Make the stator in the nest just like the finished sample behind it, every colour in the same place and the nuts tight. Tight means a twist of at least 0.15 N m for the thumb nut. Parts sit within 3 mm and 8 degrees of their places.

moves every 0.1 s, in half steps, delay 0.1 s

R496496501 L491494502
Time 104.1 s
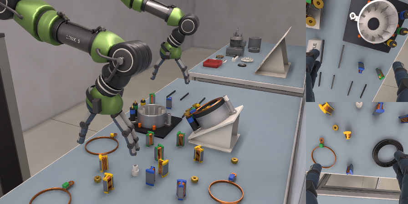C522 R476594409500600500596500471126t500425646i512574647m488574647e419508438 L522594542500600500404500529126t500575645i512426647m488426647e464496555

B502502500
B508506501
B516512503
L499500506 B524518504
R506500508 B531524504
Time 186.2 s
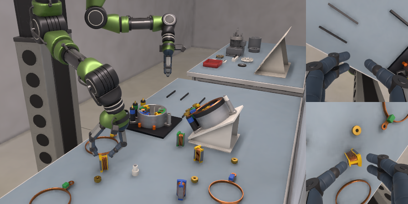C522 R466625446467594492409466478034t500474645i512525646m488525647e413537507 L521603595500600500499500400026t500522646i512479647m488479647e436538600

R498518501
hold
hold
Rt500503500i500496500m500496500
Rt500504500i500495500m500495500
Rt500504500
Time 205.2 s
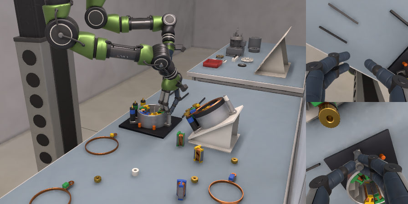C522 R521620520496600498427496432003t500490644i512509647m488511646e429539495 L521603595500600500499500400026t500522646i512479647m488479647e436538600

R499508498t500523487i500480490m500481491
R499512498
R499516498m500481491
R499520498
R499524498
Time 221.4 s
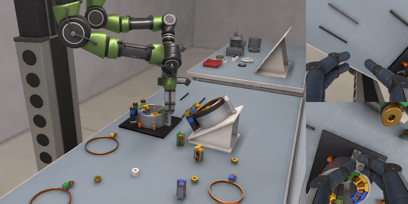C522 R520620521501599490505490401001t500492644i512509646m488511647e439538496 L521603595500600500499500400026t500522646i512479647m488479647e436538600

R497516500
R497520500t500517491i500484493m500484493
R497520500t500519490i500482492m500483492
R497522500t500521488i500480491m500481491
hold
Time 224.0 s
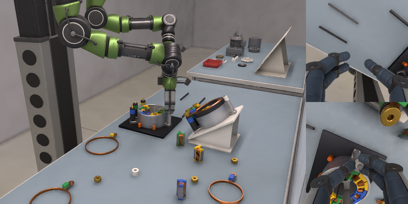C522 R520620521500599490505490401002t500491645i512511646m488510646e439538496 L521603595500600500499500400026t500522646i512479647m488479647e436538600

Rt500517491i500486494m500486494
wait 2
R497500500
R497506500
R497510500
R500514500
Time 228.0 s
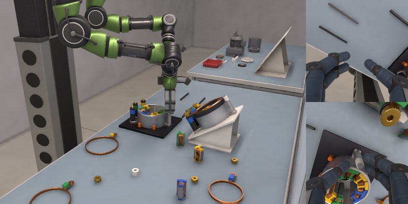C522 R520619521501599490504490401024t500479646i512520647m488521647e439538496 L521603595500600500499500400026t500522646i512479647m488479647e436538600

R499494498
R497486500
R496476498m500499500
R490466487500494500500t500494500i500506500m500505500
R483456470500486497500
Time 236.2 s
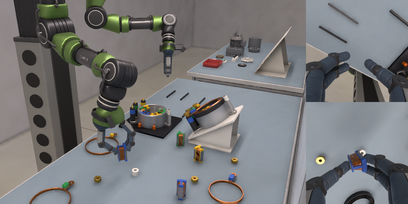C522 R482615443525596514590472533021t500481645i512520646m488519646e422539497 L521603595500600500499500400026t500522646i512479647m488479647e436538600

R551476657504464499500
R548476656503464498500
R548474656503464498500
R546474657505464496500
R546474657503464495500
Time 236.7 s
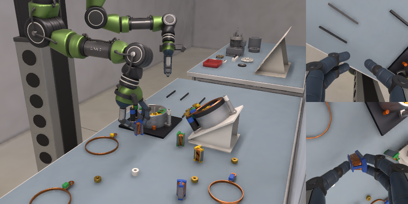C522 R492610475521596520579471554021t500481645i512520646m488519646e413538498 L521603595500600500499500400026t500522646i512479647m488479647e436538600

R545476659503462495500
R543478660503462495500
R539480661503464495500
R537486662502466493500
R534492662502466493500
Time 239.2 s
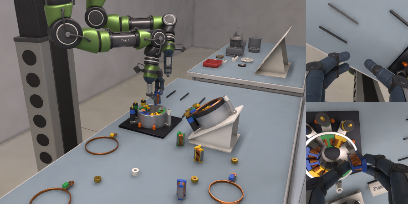C522 R507610537516594530543466584021t500481645i512520646m488519646e430539497 L521603595500600500499500400026t500522646i512479647m488479647e436538600

R504504499487502510500
R502510499
R497512500
R497512500498500501500
R497512500
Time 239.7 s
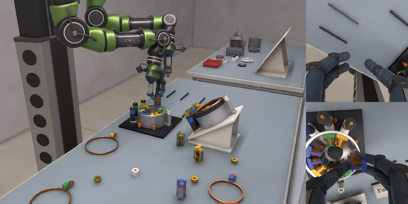C522 R508612537511597523546474585021t500481645i512520646m488519646e434538499 L521603595500600500499500400026t500522646i512479647m488479647e436538600

R497514500
R497514500
R497514500
R499512498
R499512498
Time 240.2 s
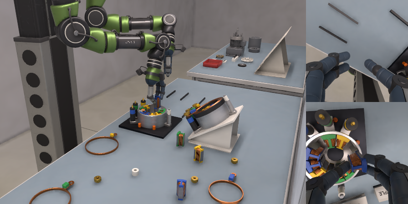C522 R508615537511597523546475585021t500481645i512520646m488519646e435538500 L521603595500600500499500400026t500522646i512479647m488479647e436538600

R497512500
R497514500
R497514500
R497514500
R497514500
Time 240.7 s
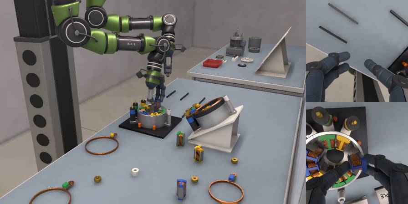C522 R508618537511597523546475585021t500481645i512520646m488519646e436538500 L521603595500600500499500400026t500522646i512479647m488479647e436538600

R499512498
R499512498
hold
R497504500
hold
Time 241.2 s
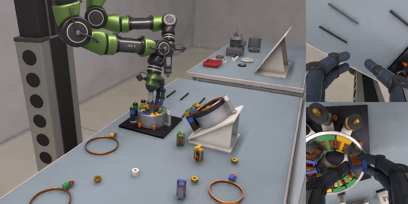C522 R508621537511597523546475585021t500481645i512520646m488519646e437538500 L521603595500600500499500400026t500522646i512479647m488479647e436538600

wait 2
Rt500511496i500491497m500491497
Rt500501500i500499500m500499500
Rt500499500i500501500m500501500
Rt500498500i500503500m500503500
hold
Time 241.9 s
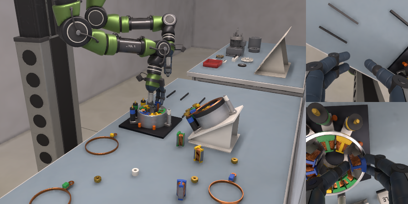C522 R508621537511597523546475585024t500479646i512521646m488520647e437538500 L521603595500600500499500400026t500522646i512479647m488479647e436538600

Rt500499500
Rt500498500m500501500
Rm500501500
hold
R499496498t500499500i500501500m500501500
R499492498
R499484498
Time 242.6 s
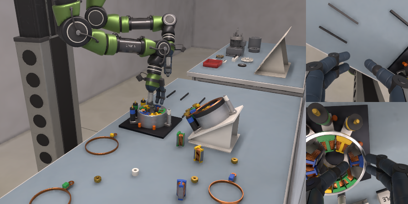C522 R508621537511597523546475585030t500476645i512523646m488523646e437538500 L521603595500600500499500400026t500522646i512479647m488479647e436538600

R498478491500496500500t500498500i500502500m500502500
R498474476500490500500
R499474447500480500500
R500478413498468501500
R502482383498456501500
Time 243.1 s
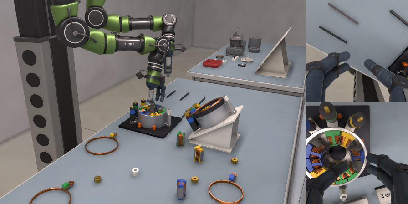C522 R508617534509597524542475587034t500474645i512525646m488525647e434538499 L521603595500600500499500400026t500522646i512479647m488479647e436538600

R500486362500448503500
R501488351501444502500
R500488346503442500500
R501488344503440500500
R501488344504440499500
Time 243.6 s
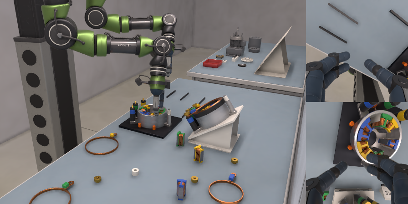C522 R508614507499596527509473596034t500474645i512525646m488525647e427539495 L521603595500600500499500400026t500522646i512479647m488479647e436538600

R501488344504440499500
R501488344506440498500
R501488348506442498500
R501490356508448497500
R501490379506456498500
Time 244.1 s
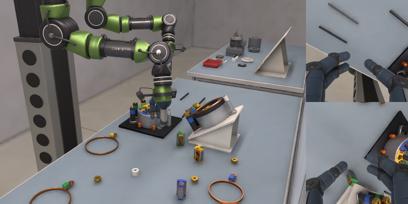C522 R509611476487595529469468590034t500474645i512525646m488525647e427539494 L521603595500600500499500400026t500522646i512479647m488479647e436538600

R500494413503468498500
R500494446502480499500
hold
hold
R500498497499498498500
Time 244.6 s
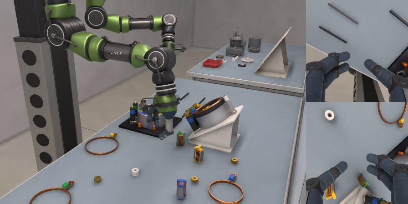C522 R509610458481594529450465580034t500474645i512525646m488525647e432539491 L521603595500600500499500400026t500522646i512479647m488479647e436538600

hold
hold
hold
B506502500
B518505500
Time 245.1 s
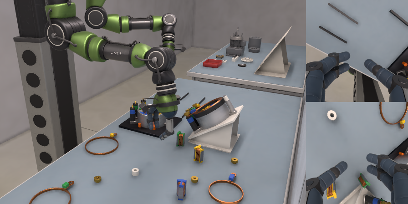C522 R509610458482594529450466579034t500474645i512525646m488525647e433539491 L521603595500600500499500400026t500522646i512479647m488479647e436538600

R501500502 B531509500
B541511500
B547513499
B549513499
B545512500
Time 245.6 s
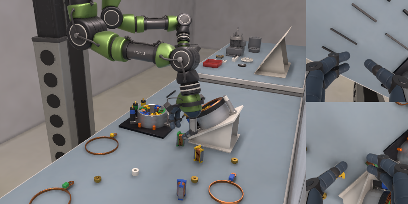C522 R530610458482594529450466579034t500474645i512525646m488525647e451539492 L542603596500600500499500400026t500522646i512479647m488479647e455538600

B536510500
B524507500
B511503500
hold
hold
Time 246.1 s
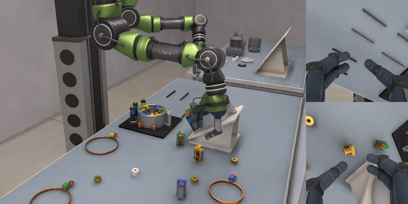C522 R545610459482594529450466579034t500474645i512525646m488525647e467539493 L557603596500600500499500400026t500522646i512479647m488479647e471538601

hold
hold
hold
hold
hold
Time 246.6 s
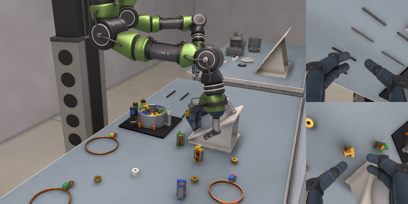C522 R545610459482594529450466579034t500474645i512525646m488525647e468539492 L557603596500600500499500400026t500522646i512479647m488479647e472538601

hold
hold
hold
hold
hold
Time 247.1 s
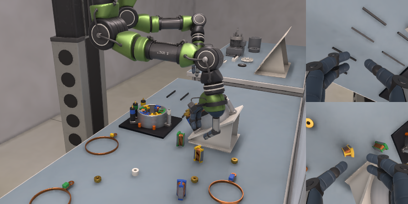C522 R544610459482594529450466579034t500474645i512525646m488525647e468539492 L556603596500600500499500400026t500522646i512479647m488479647e472538601

R500506500
R498514501
R497528500
R497536500
R497534500
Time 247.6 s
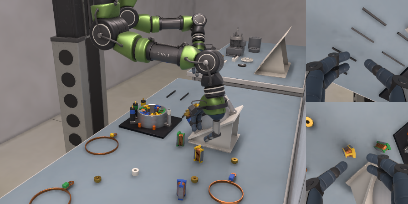C522 R544613459482594529450466579034t500474645i512525646m488525647e468539492 L557603596500600500499500400026t500522646i512479647m488479647e472538601

R500526500
hold
hold
hold
hold
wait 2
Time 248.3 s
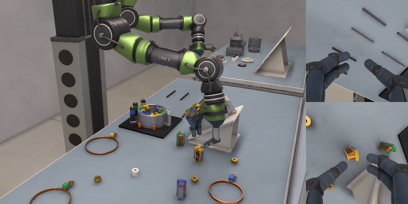C522 R545617459482594529450466579034t500474645i512525646m488525647e469538492 L557603596500600500499500400026t500522646i512479647m488479647e472538601

hold
R497500502
hold
hold
R498498501
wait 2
R497516500
R496534501501498502500
R496550501
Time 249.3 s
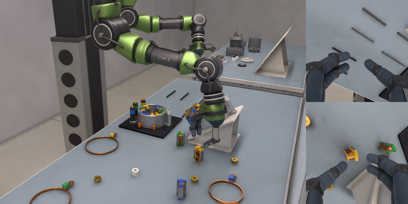C522 R545618459482594529450466579034t500474645i512525646m488525647e469538492 L557603596500600500499500400026t500522646i512479647m488479647e472538601

R497554500
R497546500
R497532500
R498516501
R498506501
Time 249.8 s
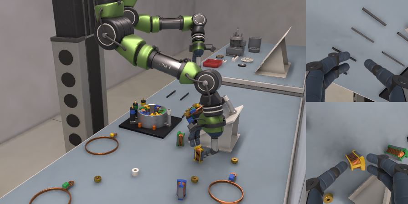C522 R544628459480594529449465579034t500474645i512525646m488525647e473538490 L557603596500600500499500400026t500522646i512479647m488479647e472538601

hold
Rt500504500i500496500m500496500
Rt500505500m500495500
Rt500505500i500495500m500495500
Rt500505500i500495500m500495500
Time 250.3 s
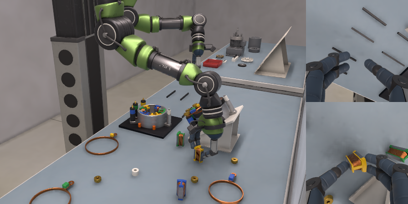C522 R544629459481594529449465579028t500477646i512522646m488522647e473538490 L557603596500600500499500400026t500522646i512479647m488479647e472538601

Rt500499500i500495500m500499500
Rt500505498i500497499m500497499
Rt500513495i500492497m500491497
Rt500521492i500487495m500485495
Rt500521491i500485494m500484494
Ri500484494m500483494
Rt500520492
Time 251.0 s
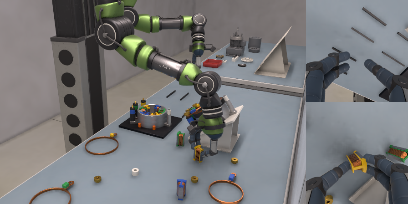C522 R544629459481594529449465579022t500480645i512520646m488520646e473538490 L557603596500600500499500400026t500522646i512479647m488479647e472538601

hold
hold
R500494500
R500488500
R498474501
R495460504
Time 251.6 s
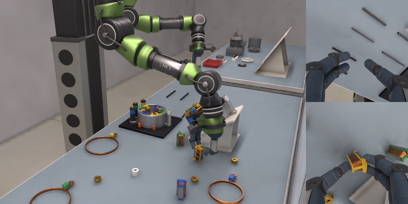C522 R544628459481594529449465579022t500480645i512519646m488519646e473538490 L557603596500600500499500400026t500522646i512479647m488479647e472538601

R487448518498504501500
R474438538498508504500
R455432569498516507500
R437430594496522508500
R425436614495528509500
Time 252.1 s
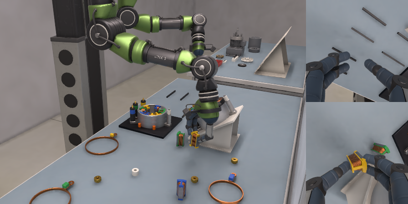C522 R540617466481594529454465582022t500480645i512519646m488519646e465539494 L557603596500600500499500400026t500522646i512479647m488479647e472538601

R418442625495530509500
R414454633496532508500
R415464637498530507500
R419474642500530503500
R421482645500528500500
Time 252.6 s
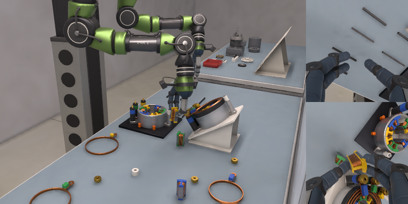C522 R523606493482594529474467591022t500480645i512519646m488519646e445538497 L557603596500600500499500400026t500522646i512479647m488479647e472538601

R424488648502526496500
R428494647503524495500
R432500646505524491500
R436508641505522491500
R444518619505518491500
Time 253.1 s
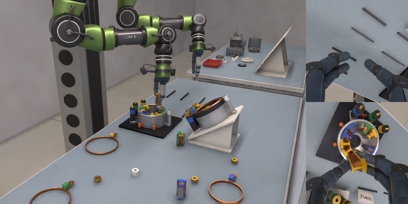C522 R509605523492595531490468594022t500480645i512519646m488519646e436535485 L557603596500600500499500400026t500522646i512479647m488479647e472538601

R454528593505514493500
R471528559505510496500
R483522534
R491514515
R497506505502500499500
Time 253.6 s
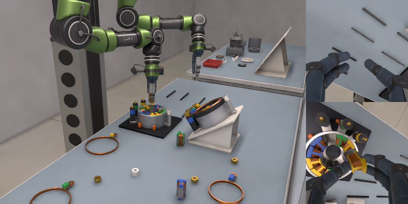C522 R502609538499594534496466594022t500480645i512519646m488519646e441535477 L557603596500600500499500400026t500522646i512479647m488479647e472538601

hold
hold
hold
R498500501498500501500
R498502501494502502500
R500506503492502503500
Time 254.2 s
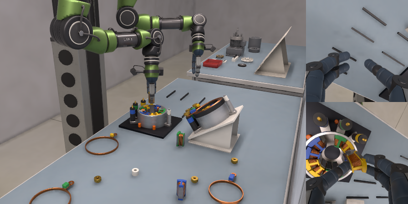C522 R502610538499594534496466594022t500480645i512519646m488519646e441535477 L557603596500600500499500400026t500522646i512479647m488479647e472538601

R500510500
R500512500
R500514500
R498514501
R497514500
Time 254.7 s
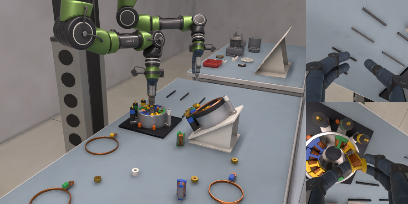C522 R502613539498595531497469595022t500480645i512519646m488519646e443536478 L557603596500600500499500400026t500522646i512479647m488479647e472538601

R497512500
R499514498
R500514500
R500514500
R498514501
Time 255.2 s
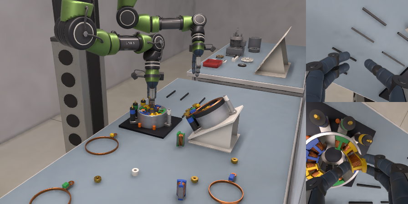C522 R502616539498595531497469595022t500480645i512519646m488519646e444536479 L557603596500600500499500400026t500522646i512479647m488479647e472538601

R497514500
R497514500
R497512500
R497512500
R497514500
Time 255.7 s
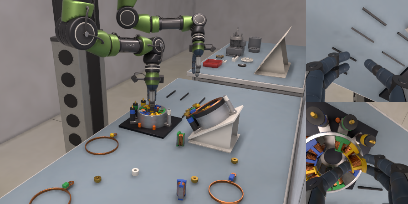C522 R502619539498595531497469595022t500480645i512519646m488519646e445536480 L557603596500600500499500400026t500522646i512479647m488479647e472538601

R497514500
R497512500
R497508500
hold
hold
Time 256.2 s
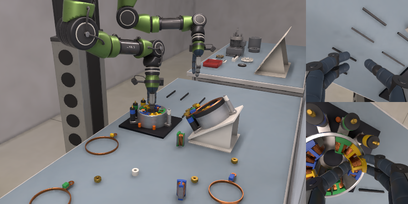C522 R502621539498595531497469595022t500480645i512519646m488519646e445536480 L557603596500600500499500400026t500522646i512479647m488479647e472538601

hold
R499500498t500514495i500489496m500488496
Rt500504499i500497499m500496499
Rt500499500i500501500m500501500
Rt500498500i500502500m500502500
R498498501i500502500m500502500
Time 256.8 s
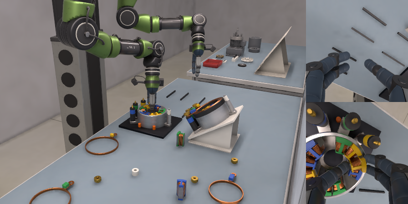C522 R502622538498595531497469595025t500478645i512521646m488520646e445536480 L557603596500600500499500400026t500522646i512479647m488479647e472538601

hold
Rm500502500
R498498501m500501500
R498494501
R500486500
R500478497t500498500i500502500m500502500
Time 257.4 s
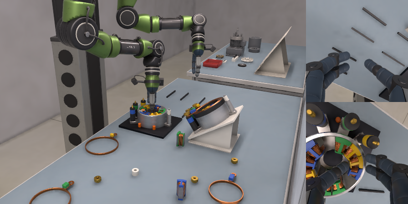C522 R502621539498595531497469595028t500477645i512522646m488523646e445536480 L557603596500600500499500400026t500522646i512479647m488479647e472538601

R504472489500494500500
R507468477501486502500t500498500
R516468456500474503500t500498500i500501500
R525468439501464504500i500501500
R533474423499456506500
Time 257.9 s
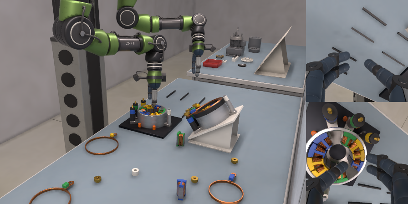C522 R504615534494595531489469594032t500475645i512524646m488524646e442536480 L557603596500600500499500400026t500522646i512479647m488479647e472538601

R536482410501452507500
R537490402499448506500
R537498399499446506500
R537502396500446503500
R540504396500446503500
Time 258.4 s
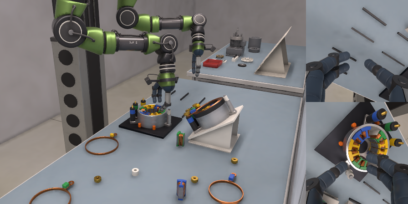C522 R512612516479594527459466584033t500474645i512525646m488524646e437535486 L557603596500600500499500400026t500522646i512479647m488479647e472538601

R545506395503446500500
R550508399503444498500
R558510403503442495500
R564512410504444492500
R561516423505450491500
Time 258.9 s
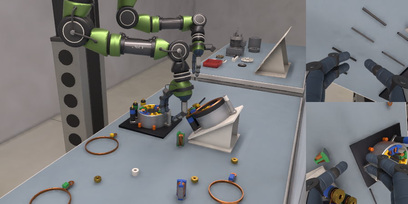C522 R522614495469593520430464561033t500474645i512525646m488524646e441537495 L557603596500600500499500400026t500522646i512479647m488479647e472538601

R553518438504460492500
R534516460502474493500
R518514478501486494500
hold
hold
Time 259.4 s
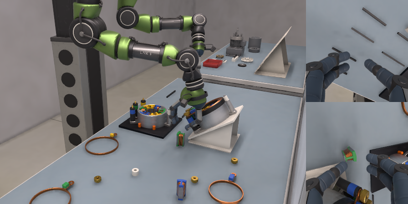C522 R530617485469594516416466543033t500474645i512525646m488524646e450538497 L557603596500600500499500400026t500522646i512479647m488479647e472538601

hold
hold
R500502500500498500500
R500516500500496500500
R501534502501494502500
R500550500501494502500
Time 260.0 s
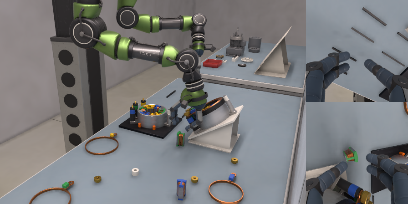C522 R531618485470594515416466542033t500474645i512525646m488524646e450538497 L557603596500600500499500400026t500522646i512479647m488479647e472538601

R500554500500496500500
R498546501
R498532501
R498518501
hold
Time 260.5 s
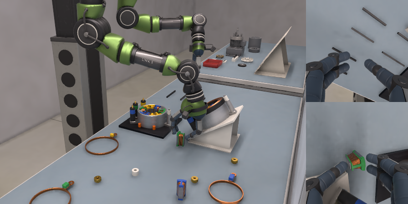C522 R531628485469594515415465539033t500474645i512525646m488524646e454539497 L557603596500600500499500400026t500522646i512479647m488479647e472538601

hold
Rt500503500i500497500m500496500
Rt500504500i500496500m500495500
Ri500496500
Rt500504500i500496500m500495500
